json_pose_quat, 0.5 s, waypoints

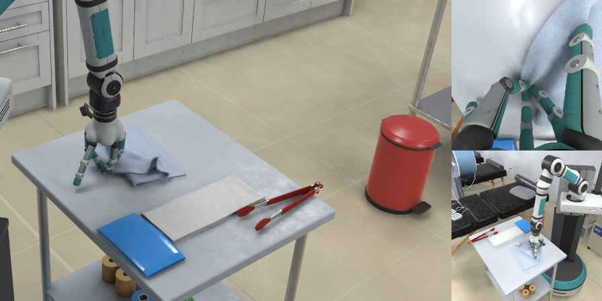R 335 -281 17, 0 0 -100, -18 -98 0, 3, tips 0 -10 146, 104 -34 137, 7 6 146, -6 6 148, -104 -34 137. Camera -1278 -594 1179, 83 0 -55, 6 -99 9
{"arm": {"position": [0.335, -0.281, 0.017], "rotation": [0.001, 0.996, -0.090, 0.000], "gripper": 0.003, "thumb": [0.000, -0.010, 0.146], "index": [0.104, -0.034, 0.137], "middle": [0.007, 0.006, 0.146], "ring": [-0.006, 0.006, 0.148], "little": [-0.104, -0.034, 0.137]}}

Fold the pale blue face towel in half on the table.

{"arm": {"position": [0.346, -0.285, 0.048], "rotation": [0.001, 0.997, -0.081, 0.001], "gripper": 0.020, "thumb": [0.000, 0.017, 0.125], "index": [0.099, -0.032, 0.141], "middle": [-0.010, -0.014, 0.128], "ring": [0.012, -0.016, 0.126], "little": [-0.094, -0.031, 0.143]}}
